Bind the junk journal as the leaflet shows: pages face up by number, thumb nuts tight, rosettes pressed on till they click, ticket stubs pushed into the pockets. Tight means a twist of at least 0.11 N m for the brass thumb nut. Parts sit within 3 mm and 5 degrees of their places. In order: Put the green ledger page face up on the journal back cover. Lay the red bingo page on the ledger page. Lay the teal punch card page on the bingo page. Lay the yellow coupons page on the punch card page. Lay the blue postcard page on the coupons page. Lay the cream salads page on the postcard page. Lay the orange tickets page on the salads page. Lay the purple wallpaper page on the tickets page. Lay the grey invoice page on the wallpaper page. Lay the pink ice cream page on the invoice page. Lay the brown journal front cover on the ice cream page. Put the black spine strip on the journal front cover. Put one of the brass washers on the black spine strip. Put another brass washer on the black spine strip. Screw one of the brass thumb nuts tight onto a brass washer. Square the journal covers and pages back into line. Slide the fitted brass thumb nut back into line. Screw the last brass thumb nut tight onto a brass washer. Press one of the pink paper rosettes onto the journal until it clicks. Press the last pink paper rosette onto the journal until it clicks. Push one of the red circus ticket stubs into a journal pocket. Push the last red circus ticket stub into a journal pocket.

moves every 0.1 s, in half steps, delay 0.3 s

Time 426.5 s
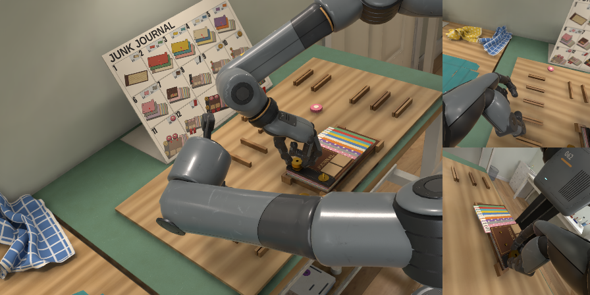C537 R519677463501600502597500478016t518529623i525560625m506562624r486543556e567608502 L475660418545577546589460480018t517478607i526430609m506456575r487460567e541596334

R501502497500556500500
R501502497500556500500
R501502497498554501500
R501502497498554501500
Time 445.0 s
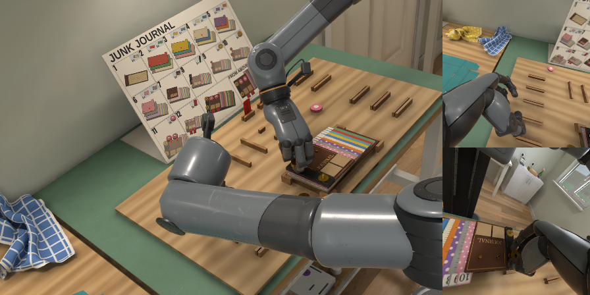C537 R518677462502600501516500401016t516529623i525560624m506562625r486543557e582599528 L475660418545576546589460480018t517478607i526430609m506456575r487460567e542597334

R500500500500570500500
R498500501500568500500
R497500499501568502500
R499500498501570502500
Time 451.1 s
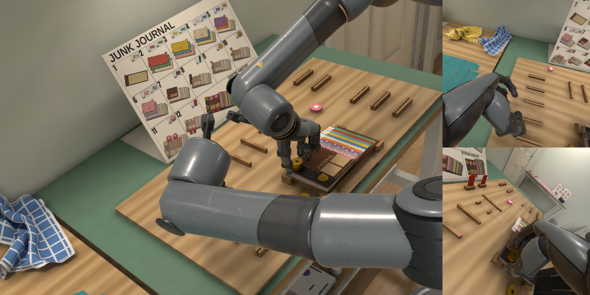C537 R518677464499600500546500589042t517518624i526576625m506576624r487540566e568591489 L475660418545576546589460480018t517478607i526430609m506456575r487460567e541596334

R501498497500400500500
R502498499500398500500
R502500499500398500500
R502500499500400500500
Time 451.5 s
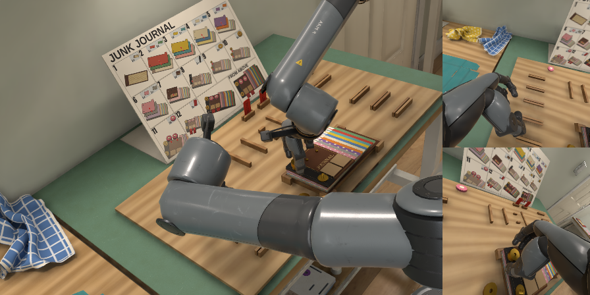C537 R517677463499600500471500596042t517518624i526576625m506576624r487540566e574580496 L475660418545576546589460480018t517478607i526430609m506456575r487460567e541596334

R502500499499400498500
R503500501499400498500e541496574
R501500502498410501500
R501500502498418501500
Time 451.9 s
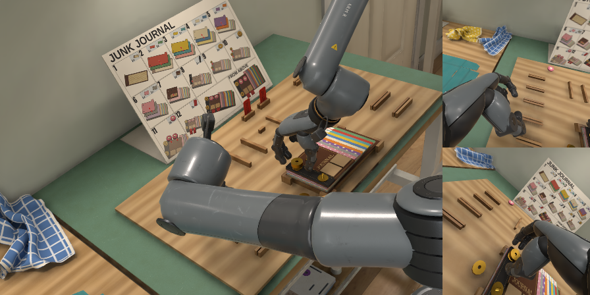C537 R517677462499600499412500548042t517518624i526576625m506576624r487540566e581575510 L475660418545576546589460480018t517478607i526430609m506456575r487460567e541596334

R501500502499428498500
R499500503499444498500
R497500502497456499500
R498502501497458499500e512568560
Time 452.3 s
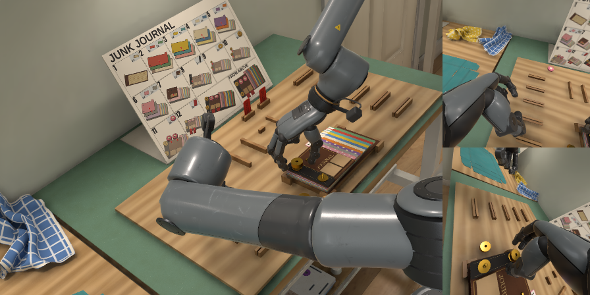C537 R518677462500600500402500482042t517518624i526576625m506576624r487540566e588578523 L475660418545577546589460480018t517478607i526430609m506456575r487460567e542597334

R500502500497458499500e514610573
R500502500499468498500e518650572
R499502506e517620546
R497500507500498500500
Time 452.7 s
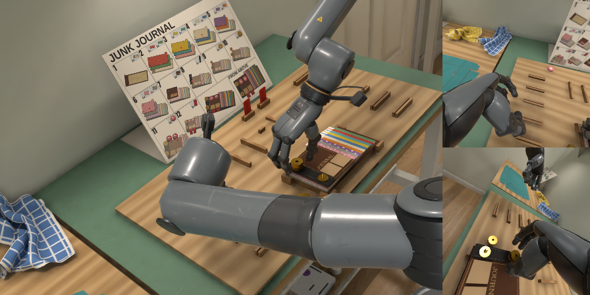C537 R518677461500600499414500449042t517518624i526576625m506576624r487540566e591593536 L475660418545576546589460480018t517478607i526430609m506456575r487460567e541596334

R500498500
hold
hold
hold
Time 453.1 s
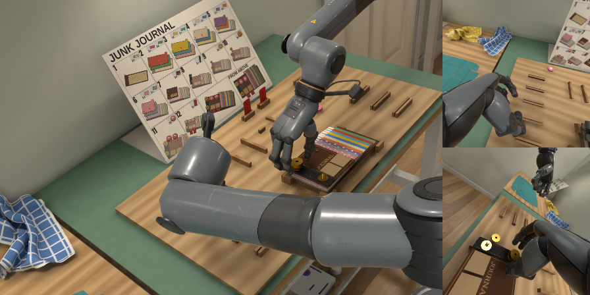C537 R517677462501600499420500440041t517518624i526576625m506576624r487540566e593608542 L475660418545577546589460480018t517478607i526430609m506456575r487460567e542597334

Rt500502500i500497500m500498500
Rt500505500i499494500m500495500
Rt500505500
Rt500505500i499494500m500495500
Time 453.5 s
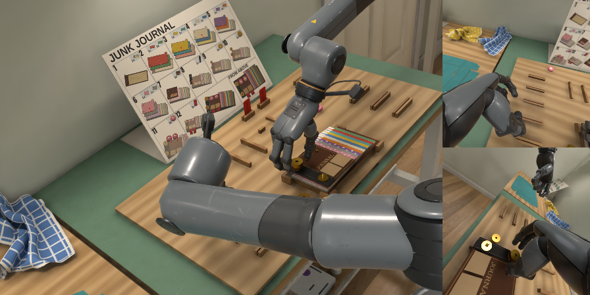C537 R517677462501600499420500440041t517518624i526576625m506576624r487540566e593608542 L475660418545577546589460480018t517478607i526430609m506456575r487460567e542597334

Rt500504500i499494500m500496500
Rt500504500i499494500m500496500
Rt500504500i499493499m500496500
Rt500505500i499493499m500496500
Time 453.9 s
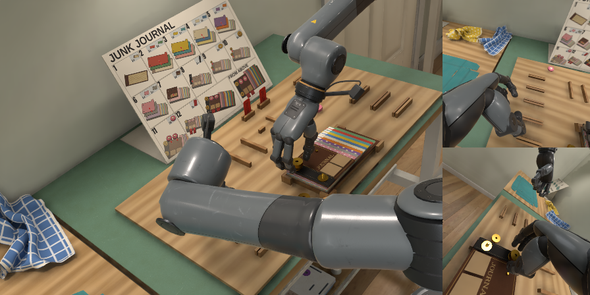C537 R517677462501600499420500440030t517523624i526569625m506570624r487540566e593608542 L475660418545577546589460480018t517478607i526430609m506456575r487460567e542597334

Ri499494500m500495500
Rt500499500i500501500m500495500
Ri500501499m500498500
Rt501509498i500495498m500498499
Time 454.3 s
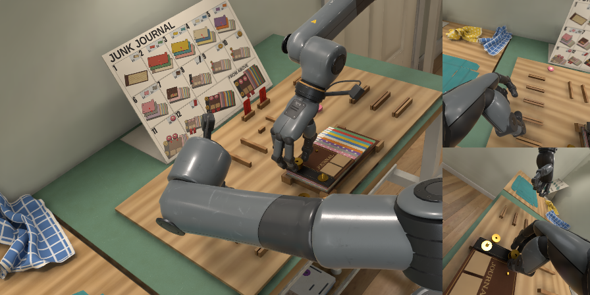C537 R517677462501600499420500440019t517527624i525562625m506564624r487540566e593608542 L475660418545577546589460480018t517478607i526430609m506456575r487460567e542597334

Rt501516496i499491498m500496498r500500497
Rt501511497i499493499
Rt501511497m500495498r500500497
Rt501514496i499492497m500494497r500500497
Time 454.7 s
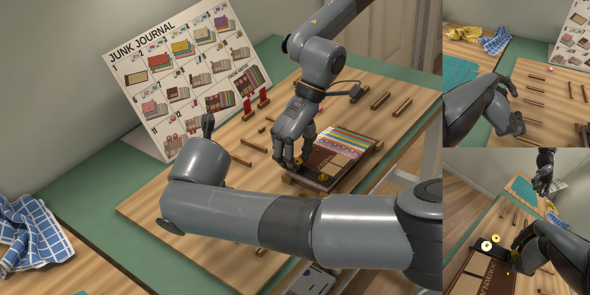C537 R517677462501600499420500440018t517528624i525562624m506563625r487540566e593608542 L475660418545577546589460480018t517478607i526430609m506456575r487460567e542597334

R500500500500508500500r500500497
R500500500500520500500t501515496i499492497r500500497
R500498500500532500500m500494498r500500497
R500498500500542500500
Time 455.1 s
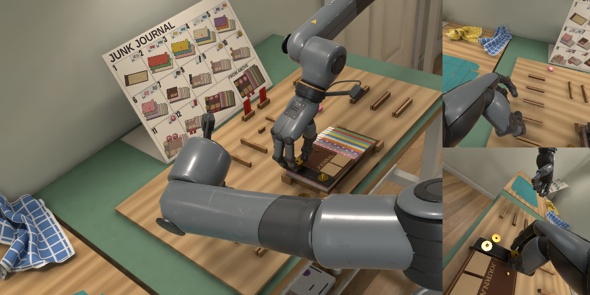C537 R517677462501600499419500441017t517529623i525561625m506563624r487540562e593607541 L475660418545577546589460480018t517478607i526430609m506456575r487460567e542597334

R500500500500554500500r500501498
R498500501500564500500m500493497r500501498e476478475
R499500503500568500500t503515496i499491498m500492497
R499500503503570501500t503517495i499490497m500491497r500501499
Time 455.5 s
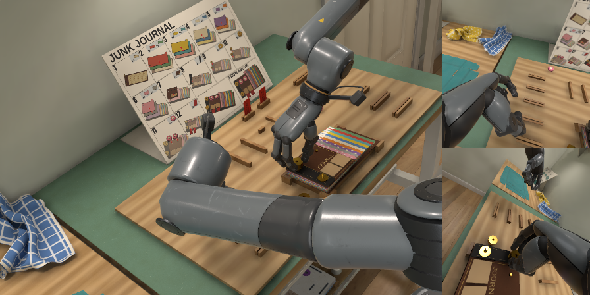C537 R517677462501600498407500464016t516529623i525560624m506564624r487540559e591601538 L475660418545577546589460480018t517478607i526430609m506456575r487460567e542597334

R499500503503572501500t503519494m500491496
R499500503500570500500i499489496r500502499
R502500503500570500500
R502500503502570499500
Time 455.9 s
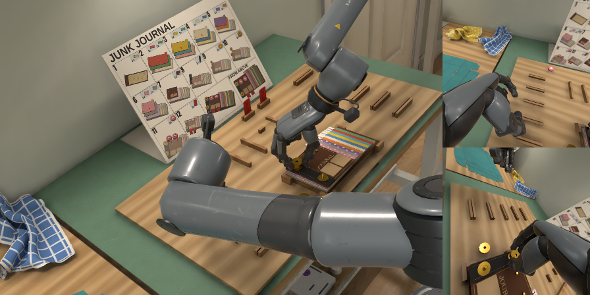C537 R517677462499600499402500521016t516530623i525561625m506563624r487542557e583599531 L475660418545576546589460480018t517478607i526430609m506456575r487460567e541596334

R502500503502570499500
R502500503502570499500
R504500502500568500500
R505500504500568500500
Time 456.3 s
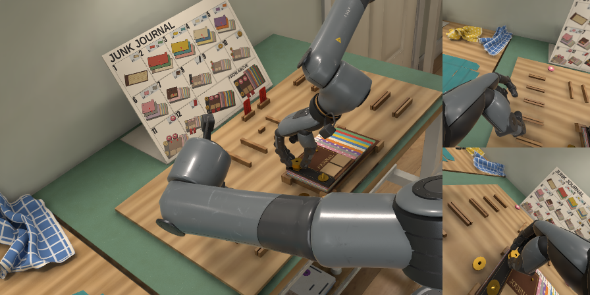C537 R517677463499600499422500562016t517529623i525560625m506563624r486543556e576600520 L474660418545576546589460480018t517478607i526430609m506456575r487460567e541596334

R505500504501570497500e479510451
R505500504501570497500e482492445
R504500502499568498500e486478444
R506500501500570500500e489484449
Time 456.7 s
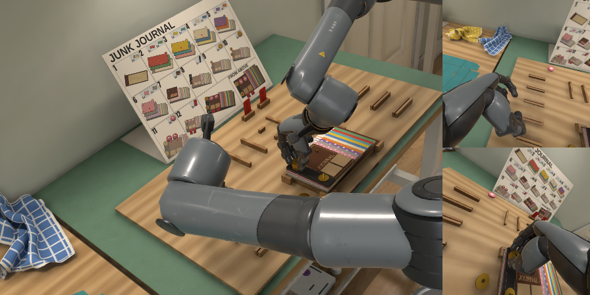C537 R517677463498600500463500593016t517529623i525560625m506563624r486543556e570603510 L474660418545577546589460480018t517478607i526430609m506456575r487460567e541596334

R507500503500570500500e491494455
R506500501499568498500
R506500501499568498500m500493498e492512471
R506500501497570499500
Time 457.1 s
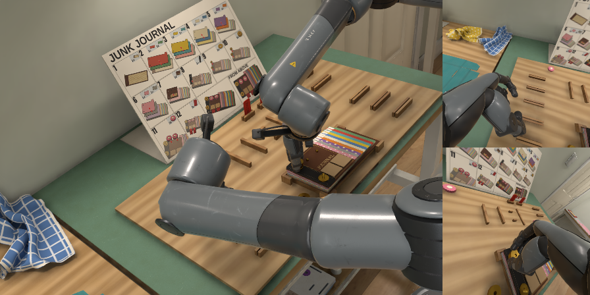C537 R517677463498600501515499599016t517529623i525560625m506563624r486543556e567600499 L474660418545576546589460480018t517478607i526430609m506456575r487460567e541597334

R506500498497570499500e494518485
R506500498497570499500e495516489
R506500498499568498500
R505500497497568499500
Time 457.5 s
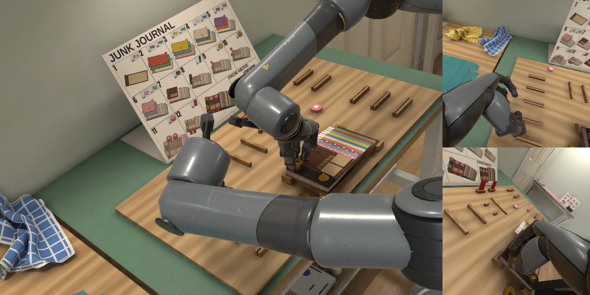C537 R518677464499600502563499578016t517529623i525560624m506562624r486543556e566604494 L474660418545576546589460480018t517478607i526430609m506456575r487460567e541597334

R505502497498570501500
R503502498498570501500
R503500498497570499500
R502500496497570499500
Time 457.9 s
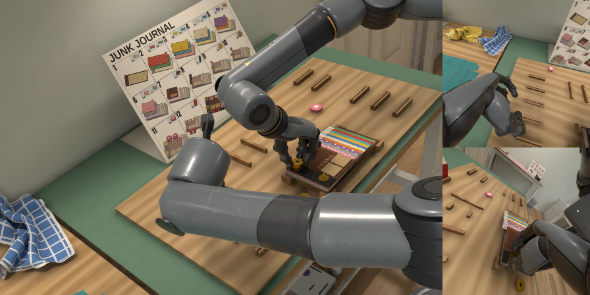C537 R518677464500600502593499537016t517529623i525560624m506562624r486543556e565609495 L474660418545576546589460480018t517478607i526430609m506456575r487460567e541596334

R502500496498570501500
R502500496497570502500
R502500496497570502500
R502500496498570501500
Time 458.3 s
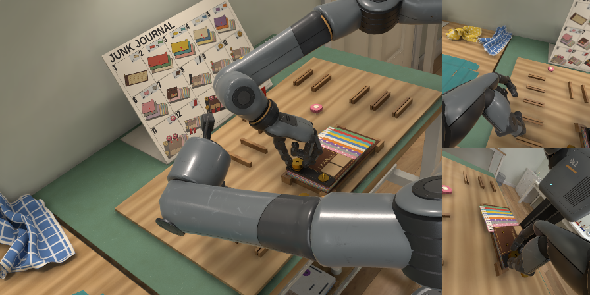C537 R519677463501600503599499485016t517529623i525560624m506562624r486543556e567613503 L475660418545576546589460480018t517478607i526430609m506456575r487460567e541596334

R501500497497570499500
R501500497497570499500e529494560 Le502500499
R501500497500568500500
R501500497500568500500
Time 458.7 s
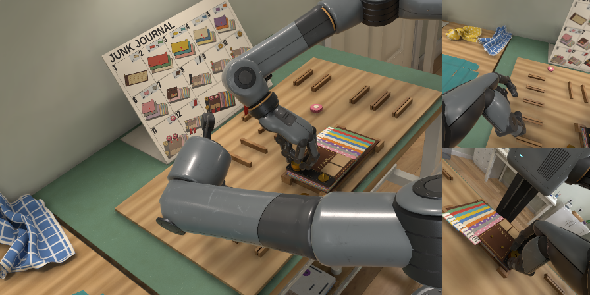C537 R519677463501600502578500438016t517529623i525559624m506562624r486543556e572615516 L475660418545577546589460480018t517478607i526430609m506456575r487460567e541596334

R499500498498570501500
R499500498498570501500
R499500498500568500500
R499500498500568500500
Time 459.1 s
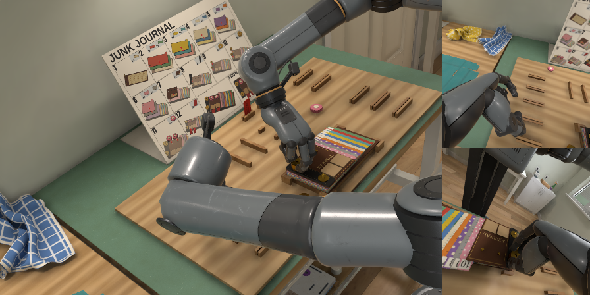C537 R519677462502600501536500407015t517529623i525559624m506562624r486543556e579612529 L475660418545577546589460480018t517478607i526430609m506456575r487460567e542596334

R497500499500570500500
R497500499500570500500
R498500501498568501500
R498500501498568501500
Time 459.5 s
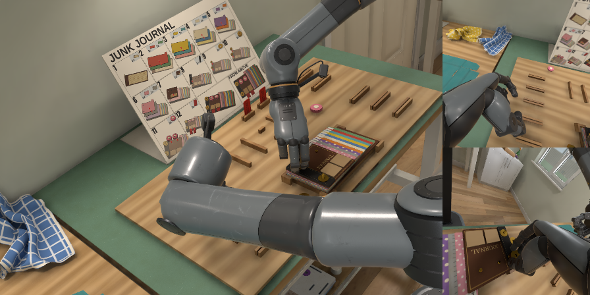C537 R518677462502600500479500402015t516529623i525559624m506563624r486543556e587606536 L475660418545576546589460480018t517478607i526430609m506456575r487460567e542596334

R499500498500570500500
R501502497502570499500e492366418
R501502497500568500500
R501500497499568498500
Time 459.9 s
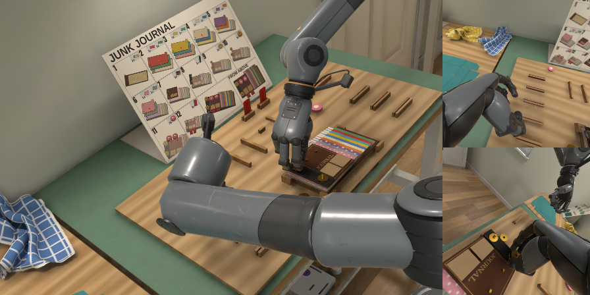C537 R518677461501600499438500422015t516529623i525560624m506563625r486543556e590590534 L475660418545576546589460480018t517478607i526430609m506456575r487460567e542596334

R500500500502570499500
R498500504503572501500
R498500504503570501500
R499500503503554501500
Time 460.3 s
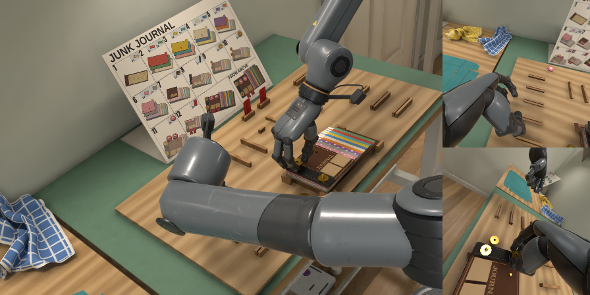C537 R517677461501600497407500462015t516530623i525559624m506564625r486543556e589563504 L475660418545576546589460480018t517478607i526430609m506456575r487460567e541596334

R501502504503528501500
hold
hold
Rt502515496i499492497m500493497
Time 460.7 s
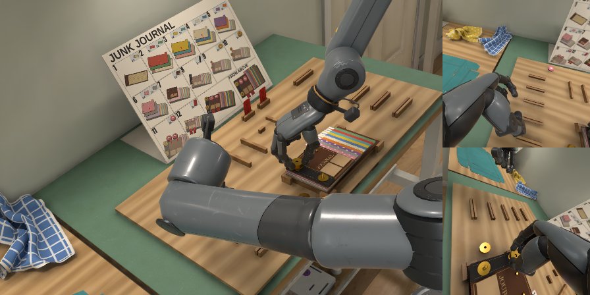C537 R517677462500600498400500505015t516530623i525559624m506564625r486543556e591557480 L475660418545576546589460480018t517478607i526430609m506456575r487460567e541596334

Rt500506499i500497499m500497499
Rt499500500i500501500m500501500
Rt499499500m500502500
Rt500499500i500501500m500502500
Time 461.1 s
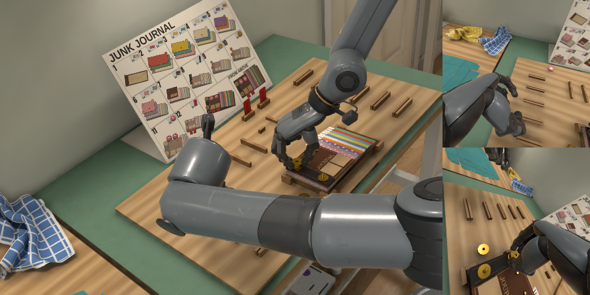C537 R517677462499600499400499507015t517529623i525560624m506563625r486543556e591557479 L475660418545576546589460480018t517478607i526430609m506456575r487460567e542596334

Rt500498500i500502500m500502500
Rt500495500i501505500m500505500r500499501
Rt500489500i501514500m500510500r500499505
R501500497t500491500i501515500
